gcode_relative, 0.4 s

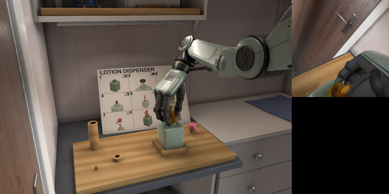R 692 -146 157, -1 0 -100, -4 100 1, 40, tips 19 28 148, 31 87 150, 8 87 150, -13 52 67. Base. Camera 180 409 497, 72 -61 -34, -65 -76 -1

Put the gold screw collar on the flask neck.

G91 G1 X-0.1 Y3.7 Z0.7 A-0.4 B0.1 C-21.5 S24.7
